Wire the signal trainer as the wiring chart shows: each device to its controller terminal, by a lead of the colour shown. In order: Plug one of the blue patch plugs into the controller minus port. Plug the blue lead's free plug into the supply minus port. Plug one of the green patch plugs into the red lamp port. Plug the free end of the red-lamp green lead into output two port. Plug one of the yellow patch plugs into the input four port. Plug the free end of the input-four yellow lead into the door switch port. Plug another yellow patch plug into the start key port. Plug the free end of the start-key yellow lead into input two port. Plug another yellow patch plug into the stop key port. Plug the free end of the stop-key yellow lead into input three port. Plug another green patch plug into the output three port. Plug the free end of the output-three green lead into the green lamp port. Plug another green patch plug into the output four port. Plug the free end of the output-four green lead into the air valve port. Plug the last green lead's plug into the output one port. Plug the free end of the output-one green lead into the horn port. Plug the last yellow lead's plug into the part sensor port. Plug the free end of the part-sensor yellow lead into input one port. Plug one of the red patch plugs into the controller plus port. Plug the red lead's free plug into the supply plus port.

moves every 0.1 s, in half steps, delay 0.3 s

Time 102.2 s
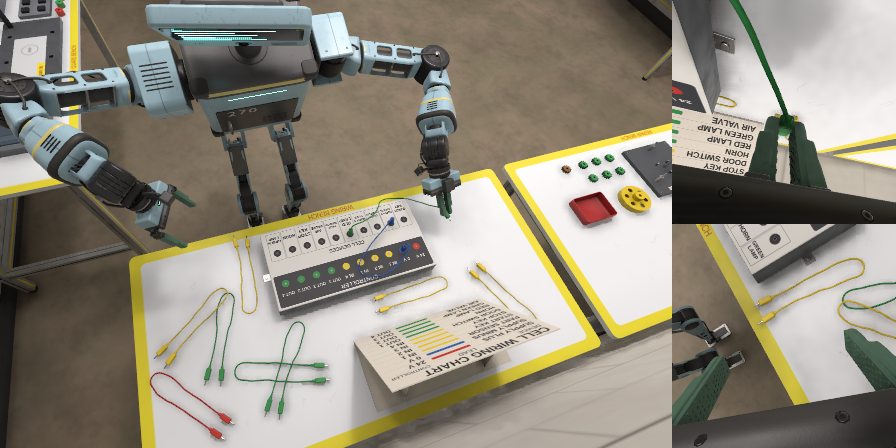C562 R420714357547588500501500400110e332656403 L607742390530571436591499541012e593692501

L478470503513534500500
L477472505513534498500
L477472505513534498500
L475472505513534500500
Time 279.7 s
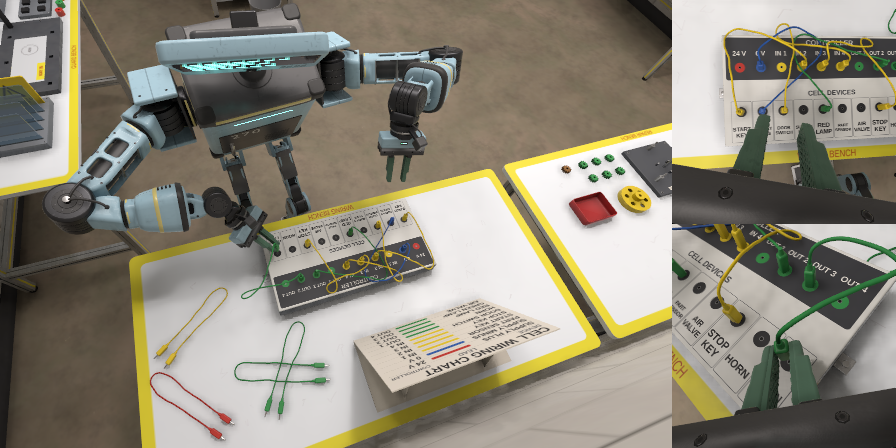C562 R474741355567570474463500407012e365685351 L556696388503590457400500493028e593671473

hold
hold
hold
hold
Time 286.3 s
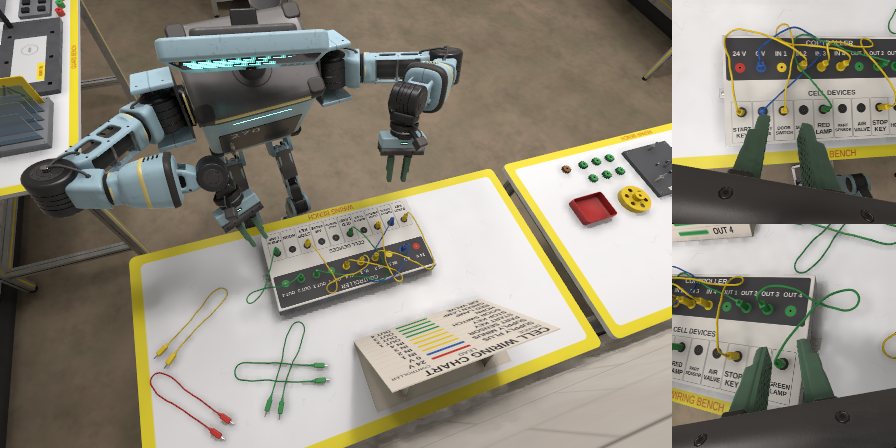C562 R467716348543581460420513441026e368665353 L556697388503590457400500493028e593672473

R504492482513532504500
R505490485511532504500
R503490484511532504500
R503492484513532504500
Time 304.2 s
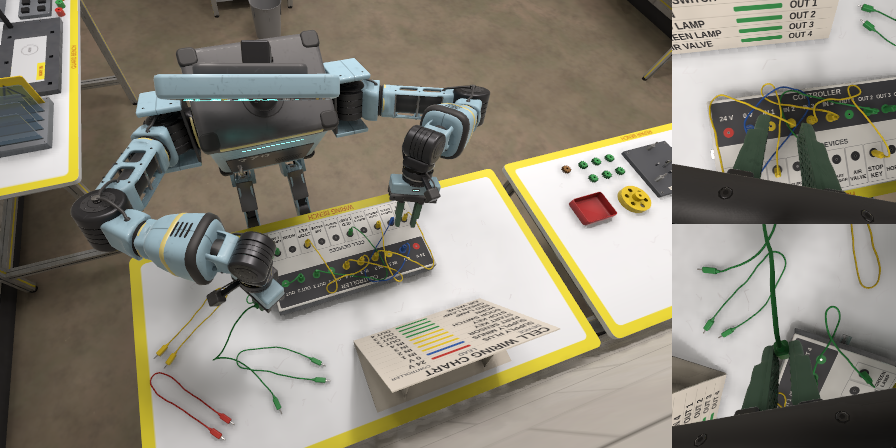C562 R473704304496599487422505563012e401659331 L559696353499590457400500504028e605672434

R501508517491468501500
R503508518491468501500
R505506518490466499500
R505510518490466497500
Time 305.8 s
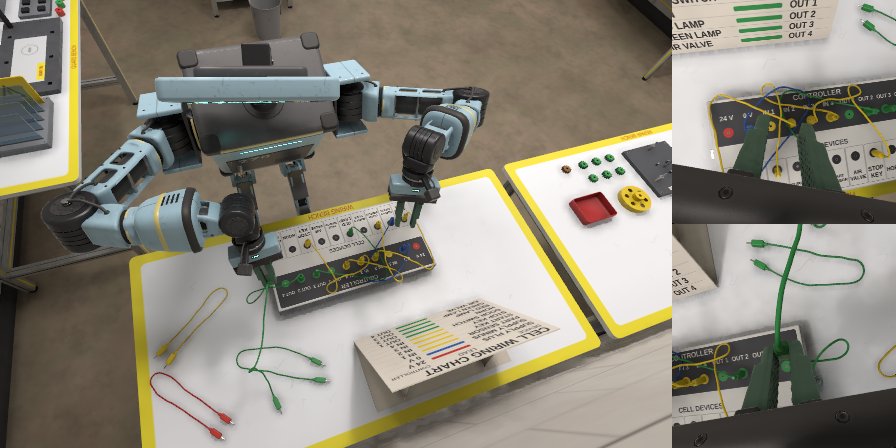C562 R476712319527590465408513464012e385665332 L559697353499590457400500504028e605673434

R507512519489466496500
R506512521490468497500
R506514521491468495500
R507514519489466494500e480512504
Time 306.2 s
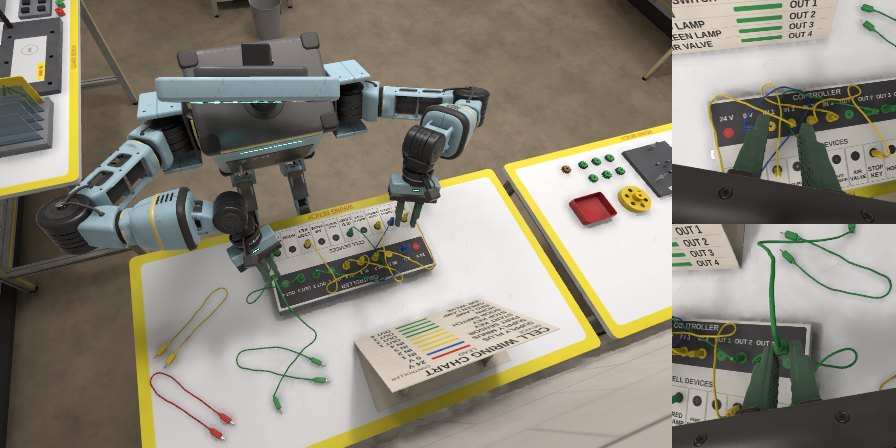C562 R478714323538586466420512441012e380668333 L559696353499590457400500504028e605673434

R507518517489466496500 Le499494502
R507520517489468494500e484518503
R506532514493470496500
R506526506491472495500
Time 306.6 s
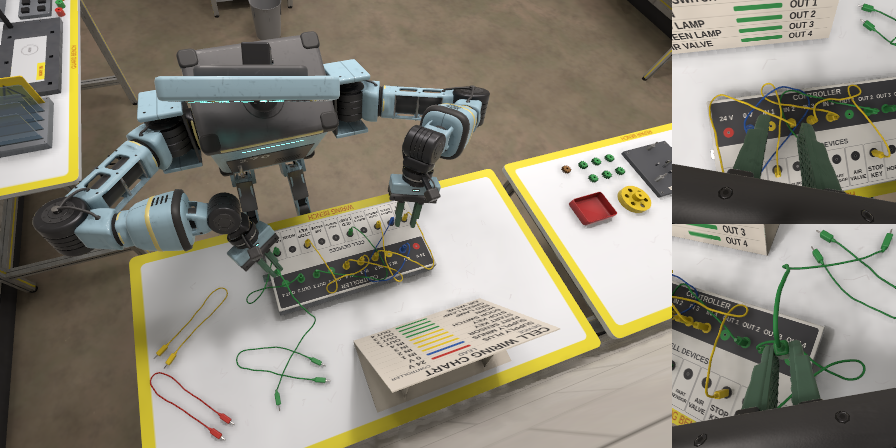C562 R480716328550581470441508420012e375672333 L559696353499590457400500503028e605671435

R504536506492478498500
R505528504494482498500
R503522503496484499500
R502518501496488499500
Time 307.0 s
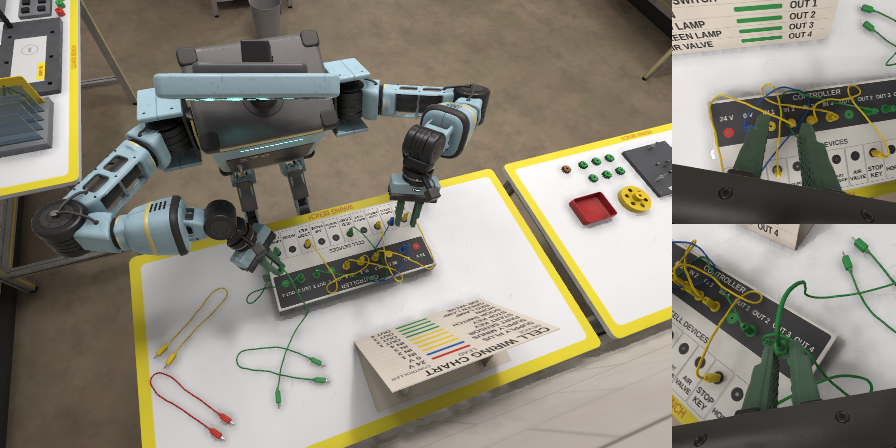C562 R481723330558578477458504409012e373677334 L559696354499590457400500504028e605671435

R502512501496492499500
R500508500498496499500
R500504500500498500500
hold
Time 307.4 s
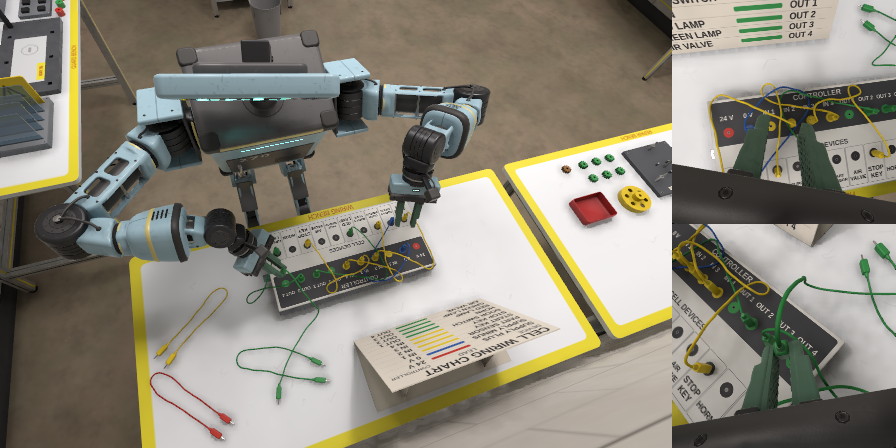C562 R482728331561577481469501405012e372680334 L559696353499590457400500504028e605671435

hold
hold
hold
hold
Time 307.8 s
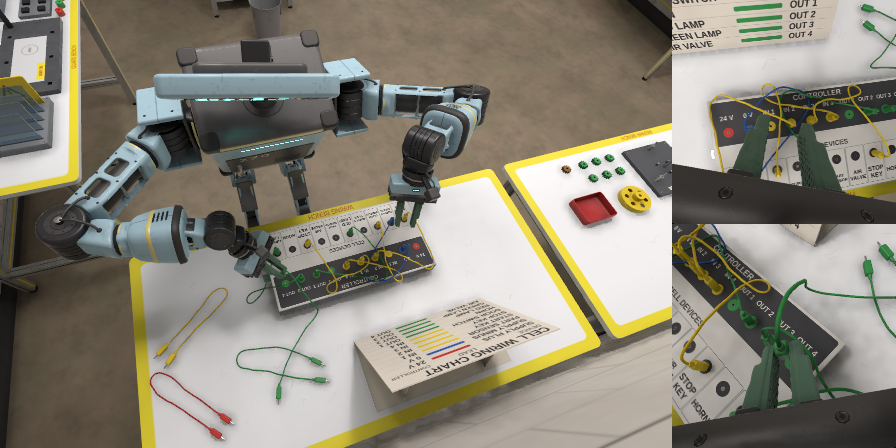C562 R482729331562577482471500404012e371681334 L559696353499590457400500504028e605671435

hold
R500506500
R502514501
R502522501
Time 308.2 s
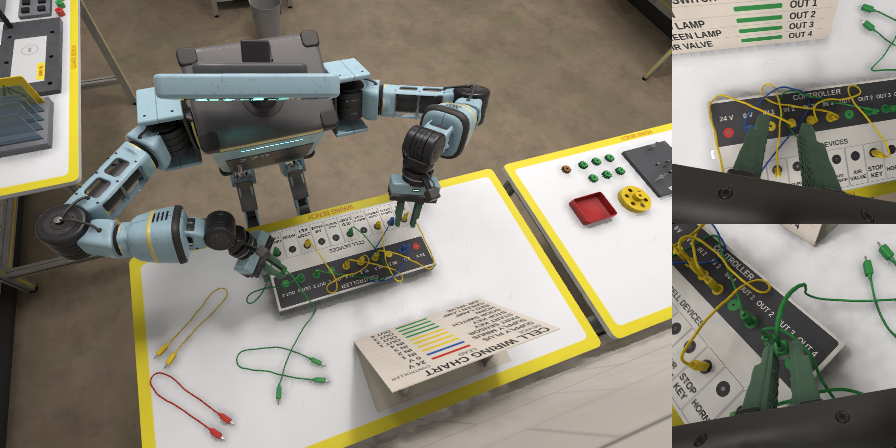C562 R482729331562577482471500404012e371681334 L559696353499590457400500504028e605671435

R500526500
R498528499
R500528500
R500526500
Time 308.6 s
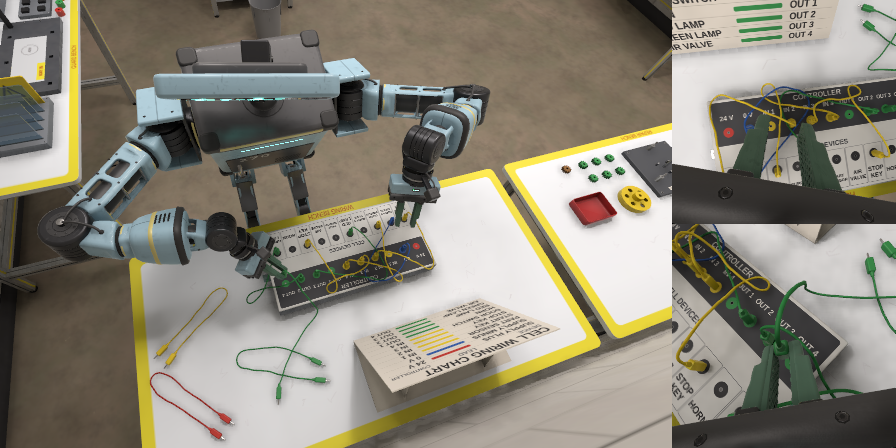C562 R482732331562577482471500404012e372682334 L559696353499590457400500504028e605671435

R500526500
R500522500
R502518501
R500512500
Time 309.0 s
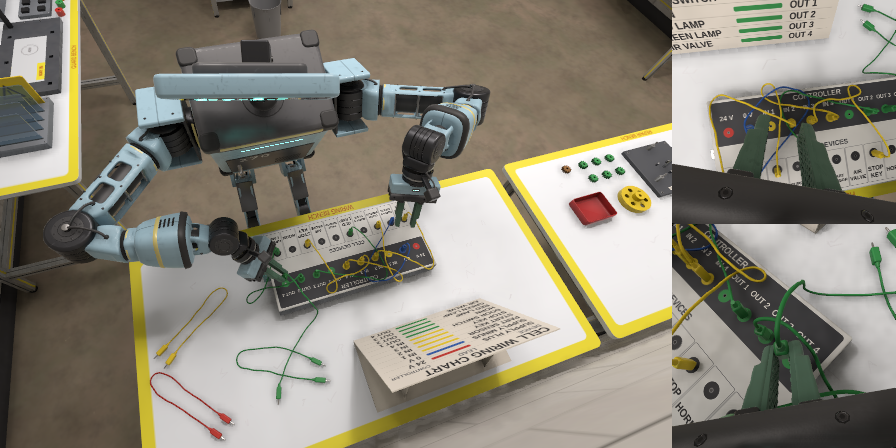C562 R482738331562577482471500404012e372686334 L559696353499590457400500504028e605671435

R500508500
R500506500e501496498
hold
hold
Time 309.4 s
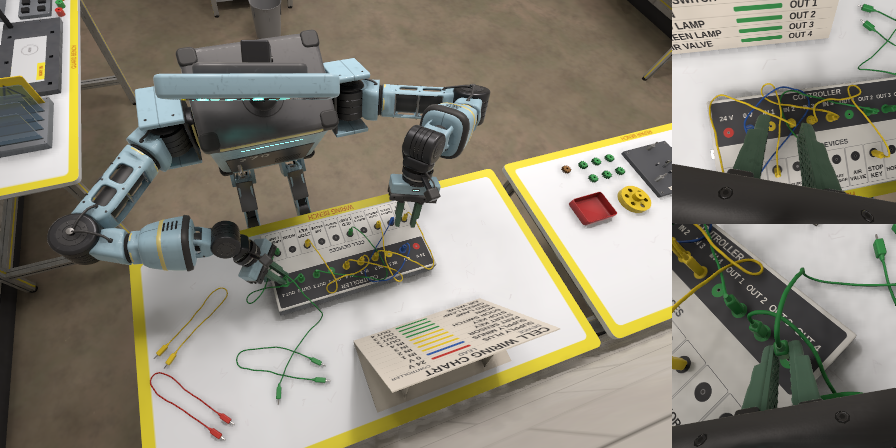C562 R482742331562577482471500404012e372689333 L559696353499590457400500504028e605671435

hold
hold
R497506501
R497512501
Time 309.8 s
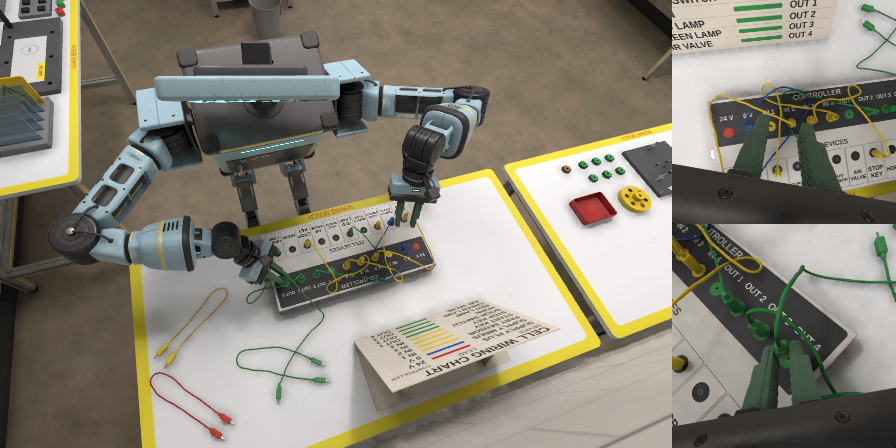C562 R482742331562577482471500404012e373688333 L559696353499590457400500504028e605672434

R497512501
R498508499
R500506500
R500506500
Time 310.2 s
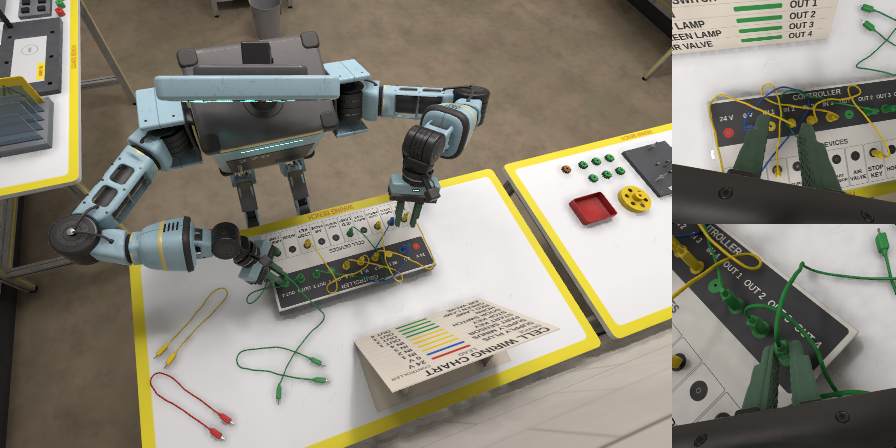C562 R482744331562577482471500404012e372689333 L559696353499590457400500504028e605672434

R500506500
R500506500
R500506500
hold
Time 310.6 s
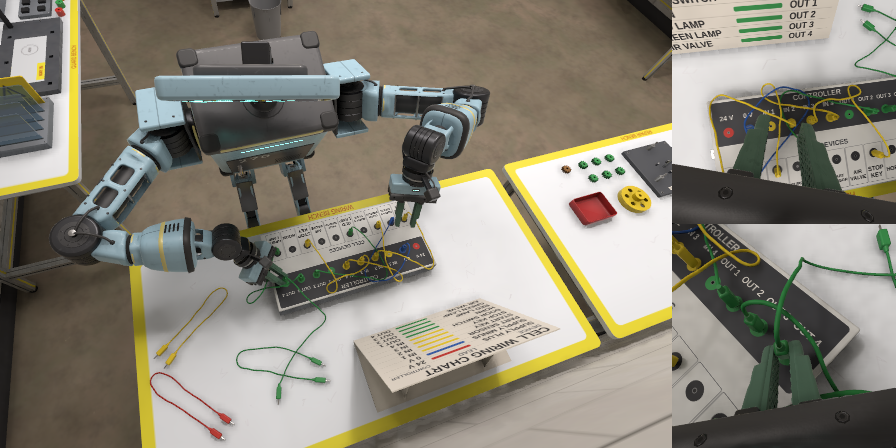C562 R482745331562577482471500404012e372690333 L559696353499590457400500504028e605672434

R500504500
hold
hold
R500506500
R500510500
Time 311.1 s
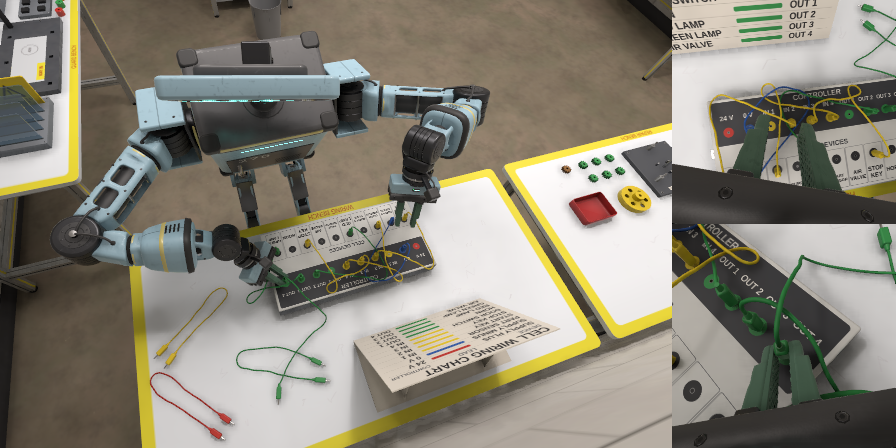C562 R482746331562576482471500404012e372691333 L559696354499590457400500504028e605672434

R500514500
R500516500
R500518500
R500522500
R500522500
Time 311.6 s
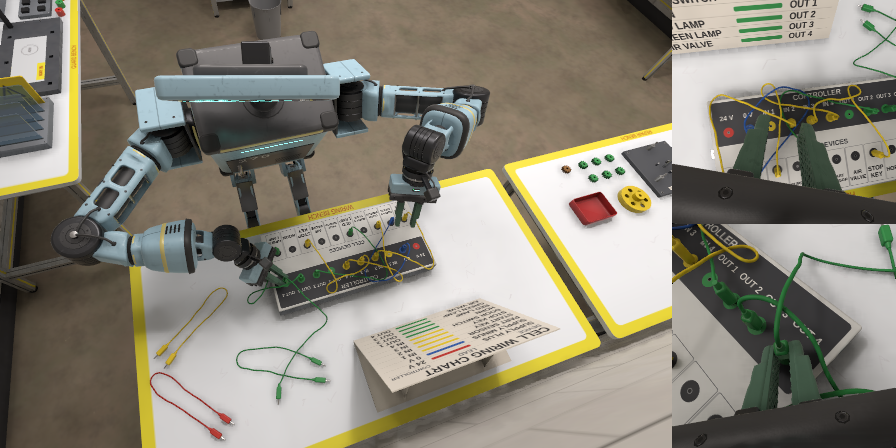C562 R482747331562576481471500404012e372692334 L559696354499590457400500504028e605672434

R500522500
hold
hold
hold
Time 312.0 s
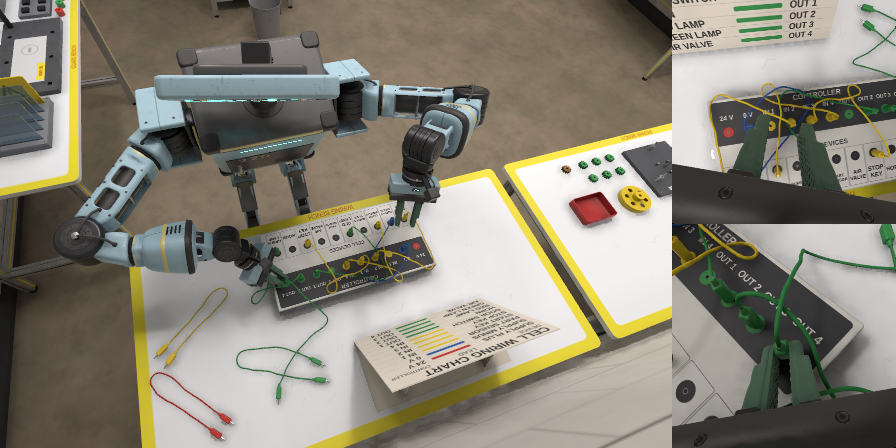C562 R482749331563576481471500404012e372693334 L559696354499590457400500504028e605672434

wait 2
R500512500
R500504500503500505516
R500502500501500503500
hold
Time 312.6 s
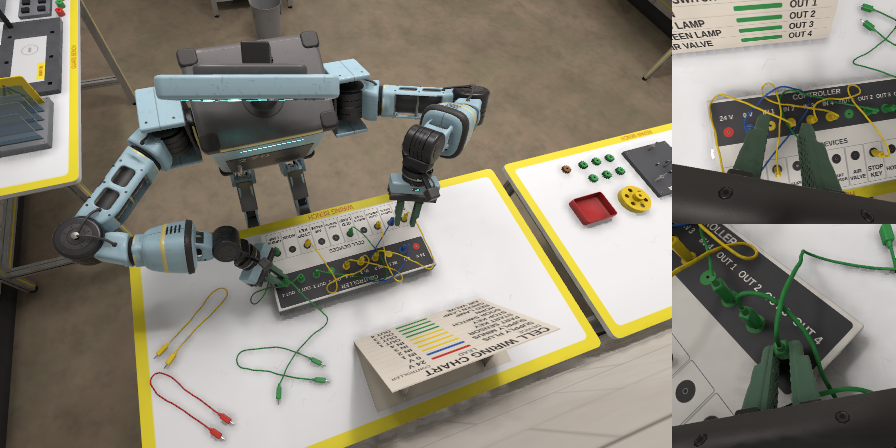C562 R482749331563575481471500404012e372693334 L559696354499590457400500504028e605672434

hold
hold
hold
R493488502
